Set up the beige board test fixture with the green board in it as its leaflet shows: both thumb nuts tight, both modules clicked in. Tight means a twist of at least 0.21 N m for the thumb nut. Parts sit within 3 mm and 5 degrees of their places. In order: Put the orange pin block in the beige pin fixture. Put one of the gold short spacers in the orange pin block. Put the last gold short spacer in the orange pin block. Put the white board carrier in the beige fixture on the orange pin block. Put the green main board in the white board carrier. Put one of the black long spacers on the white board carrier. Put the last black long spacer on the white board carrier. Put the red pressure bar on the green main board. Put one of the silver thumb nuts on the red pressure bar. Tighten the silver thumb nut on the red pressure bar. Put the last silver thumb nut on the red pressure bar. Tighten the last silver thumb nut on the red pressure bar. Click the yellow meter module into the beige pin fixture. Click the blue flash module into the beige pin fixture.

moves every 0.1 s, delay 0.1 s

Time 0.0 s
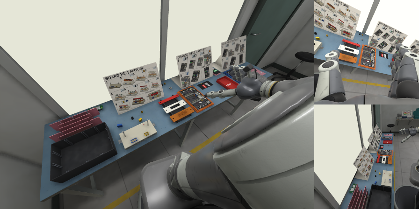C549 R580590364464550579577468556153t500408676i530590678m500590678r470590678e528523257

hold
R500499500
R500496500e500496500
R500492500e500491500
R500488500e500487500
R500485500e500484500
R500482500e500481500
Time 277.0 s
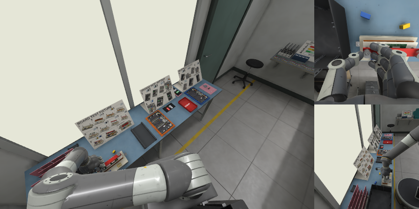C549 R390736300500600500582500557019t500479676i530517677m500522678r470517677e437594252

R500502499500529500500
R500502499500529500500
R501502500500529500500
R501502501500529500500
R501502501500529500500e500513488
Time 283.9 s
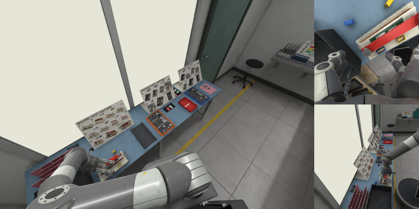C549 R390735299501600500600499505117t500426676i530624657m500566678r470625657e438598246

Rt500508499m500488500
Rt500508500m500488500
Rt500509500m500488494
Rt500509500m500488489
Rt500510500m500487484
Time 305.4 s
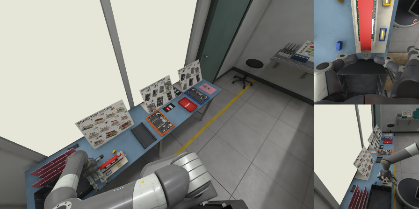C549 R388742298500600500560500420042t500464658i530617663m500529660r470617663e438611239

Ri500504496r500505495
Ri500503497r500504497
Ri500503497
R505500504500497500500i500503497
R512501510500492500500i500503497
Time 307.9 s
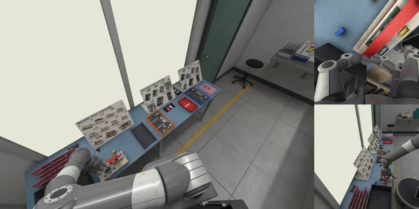C549 R391742301501600499597499476020t500475658i530607670m500518658r470608670e436604247

Ri500493504r500493504
Ri500493503
Ri500495503r500496502
R502501499501506501500
R502501499501516501500i500497501r500497501
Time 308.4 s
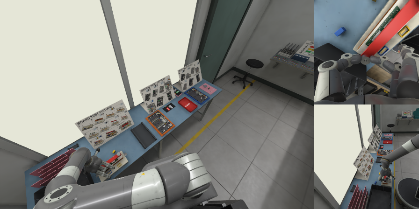C549 R391742301501600499597499474020t500475658i530597675m500518658r470600674e436605247

R502501499500521500500i500499500r500497501
R501501498500522500500
R500501498501516501500i500499500r500497501
R499501497501507501500
hold
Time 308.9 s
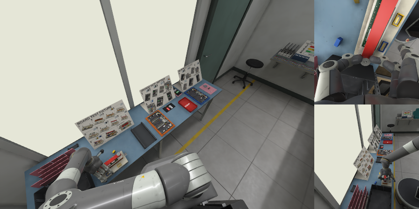C549 R392742301501600500584499445018t500477657i530594676m500517658r470595676e436607244

hold
R499500497500510501500t500519491m500475485
R499499497500520501500t500517492i500501500m500476486e502507490
R499500497500523500500m500477487
R498500496500521500500t500515493m500478488
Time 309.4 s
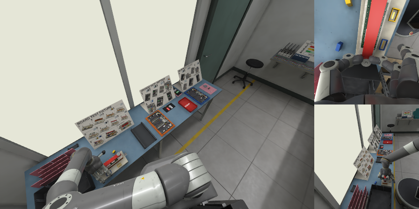C549 R392743302501600500571499430013t500479657i530595676m500515657r470594676e437609242

R495499495500513501500t500510495m500483491
Rt500506497i500499500m500488494
Rt500503499m500492497
Rt500501499m500496498r500499500
Rt500499500m500498499
Rt500499500m500499499
R499500500t500498501i500502499m500500501r500502499
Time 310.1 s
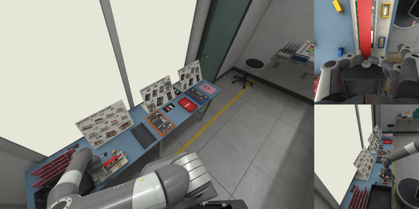C549 R392743302500600500559500420009t500481656i530594676m500514658r470593676e437610241

Rt500499501i500504499m500499500r500504499
Rt500502501i500504498m500497500r500505498
Rt500503499i500503498
Ri500502499r500503499
R500500500i500502499
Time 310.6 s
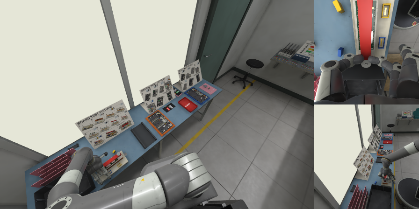C549 R393743302500600500560500420010t500481657i530598674m500514658r470598674e437610241

hold
Ri500501500
Rt500503500
R500500500
hold
Rm500497499
Rt500502499
hold
R497500498t500501500m500499500
R494500496t500499500m500501500
R493499495500501500500t500498500m500502500
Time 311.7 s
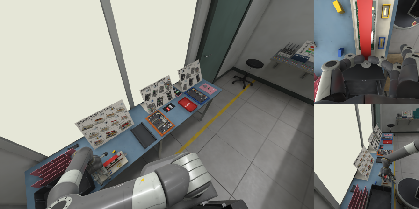C549 R393743302500600500559500420008t500482657i530600674m500514658r470600674e437610241

Rt500496500m500503500
R495497495t500495500m500503500
Rt500489500i500510494m500511500r500510494
R496499497t500485501i500516490m500514500r500516490
Rt500486501i500516489m500514500r500516489
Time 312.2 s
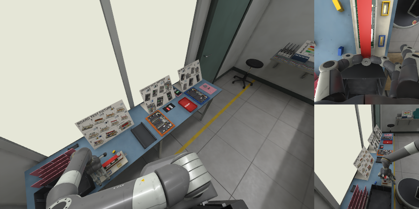C549 R392742301500600499559500419022t500476658i530602673m500521659r470602673e437610240

R501502501t500494500i500514490m500505501r500514490
Rt500500499i500509493m500500501r500509492
Rt500503500i500506495r500506495
Rm500498500
Rr500502498
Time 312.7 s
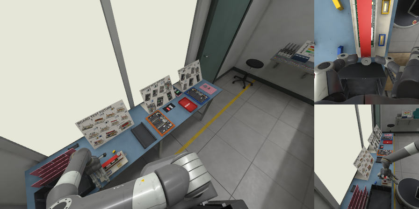C549 R391743301500600500559500419042t500466657i530623659m500531660r470622659e437610240

Ri500501499
hold
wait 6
R497499498500495500500
R494499496501488500500
R495499497501478500500
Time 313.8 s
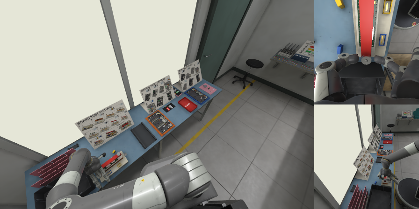C549 R390742300500600500563500423040t500468658i530624657m500530660r470624657e437610240

R499500498500469500500
R501500500500465500500
R501500501500465500500
R500499500500465500500e498491510
R500500500500467500500
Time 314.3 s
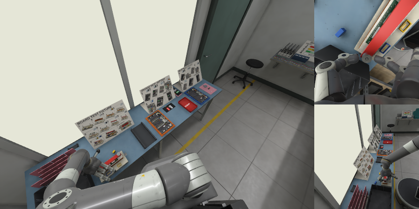C549 R390742300500600501597500474040t500468658i530624657m500530660r470624657e436605245

R500500500499480500500
hold
R501500500500500500500
R500499499t500504500m500496500
Rt500512500m500488500
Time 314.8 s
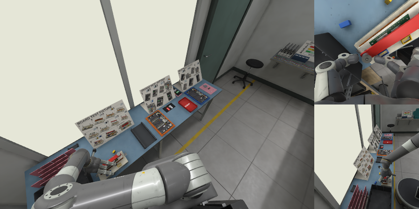C549 R390742300500600500600500499039t500468658i530624657m500530660r470624657e436603248

Rm500488500
Rt500510500m500495500
R500500500t500497499m500498498r500500501
Rt500503495i500495504m500486492r500497503
Rt500510492i500493506m500475485r500493506
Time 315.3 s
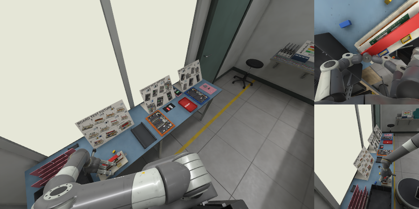C549 R390742300500600500600500498023t500476658i530624657m500523660r470625657e436603248

Rt500514491i500492506m500472483r500493506
Ri500492506m500474484r500492506
Rt500517492i500492506m500471484r500492506
Ri500492505r500492506
Ri500492505r500492505
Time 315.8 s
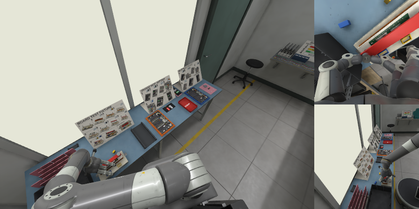C549 R390743300500600500600500498019t500477656i530612667m500519659r470613666e436603248

Ri500492505m500471482r500492505
Ri500492505r500492505
Ri500492505m500471482r500492505
Ri500493504
hold
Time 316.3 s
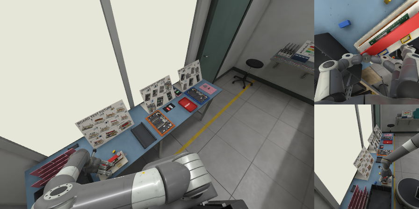C549 R390742300500600500600500498019t500477657i530600674m500520659r470601674e436603248

R499499500500501500500
R499499500500509500500
R499500500500518500500
R499499500500522500500t500515492m500472483
R499499500500522500500
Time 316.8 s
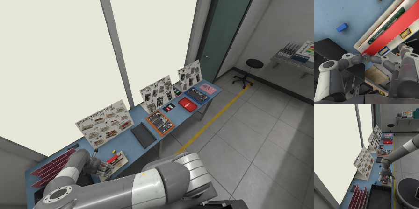C549 R390742300500600500598500481019t500478657i530597676m500520660r470599675e436604246

R499500500500514501500
hold
R499500500500502500500
hold
hold
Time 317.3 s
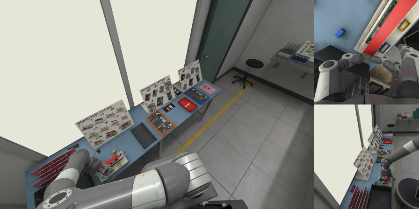C549 R390742300500600500594500466019t500477657i530597676m500520660r470599675e436605245

R499500500500512500500t500516492m500471482
R499500500500521500500
R499500500500524500500e502510490
R499500500499523500500
R499500500499515500500
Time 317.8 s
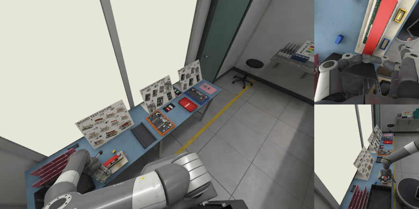C549 R390742300500600501581500442020t500477657i530597676m500520660r470599675e437608242

hold
hold
hold
hold
R500500500500500500500
hold
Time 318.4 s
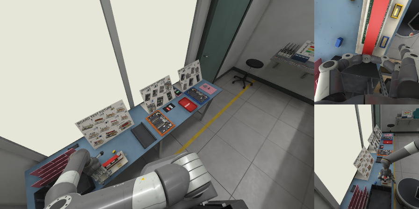C549 R390742300500600500578500437020t500477657i530597676m500520660r470599675e437609241

hold
hold
R500500500500500500500
hold
hold
hold
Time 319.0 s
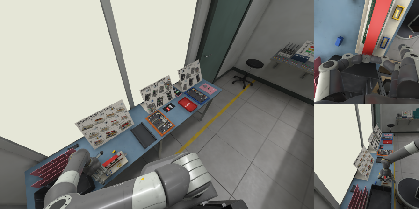C549 R390742300500600500579500439020t500477657i530597676m500520660r470599675e437608242

Rt500512494m500478488
R500500500500504500500t500503498m500493497
R499500499500506500500t500499500m500500501
Rt500498500m500501500
Rt500497500m500502500
Rt500496500i500502499m500504499r500502499
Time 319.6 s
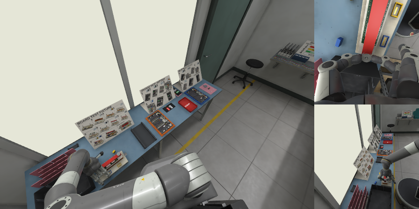C549 R389742300500600500576500435024t500475657i530597676m500523661r470599675e437609241

R501500501500501500500t500491501i500514492m500509499r500513492
Rt500493501i500520487r500515491
Rt500496501i500520486m500504500r500514490
Ri500514489r500511492
Ri500509493
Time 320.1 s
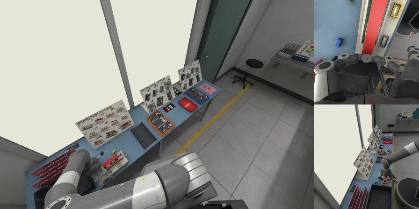C549 R390742300500600500576500435040t500467658i530617663m500531660r470614666e437609241

Ri500505496r500506495
Ri500503498r500505496
Rr500505496
hold
Rr500504496
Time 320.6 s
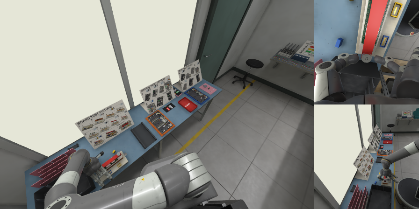C549 R390742300500600500576500435040t500467658i530625657m500530660r470622660e437609241

hold
hold
Rm500500501
Rt500492508m500508508
Rt500475518m500528517
Rt500453519m500541518
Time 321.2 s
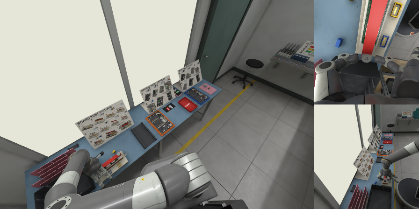C549 R390742300500600500576500435044t500466660i530625657m500533663r470625657e437609241

Rt500453510m500544509
Rt500465501
Rt500482497m500517498
hold
hold
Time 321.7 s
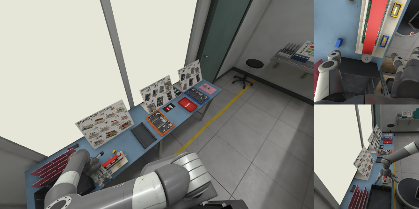C549 R390742300500600500576500435153t500410677i530625657m500586679r470625657e437609241

Rt500504499m500495500
Rt500511499m500488500
Rt500510499m500489499
Rt500510499m500490499
Rt500507500m500496500
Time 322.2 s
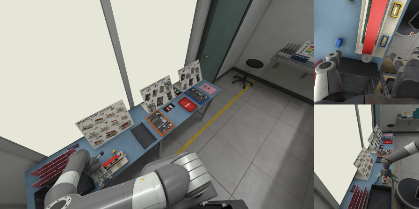C549 R390742300500600500576500435138t500418676i530625657m500579678r470625657e437609241

Rt500501501m500494501r500499501
Rt500510503i500497503m500477502r500495505
Rt500501500i500500499m500499500r500501500
Ri500501499m500502499r500501499
Rt500498498i500502498m500511498
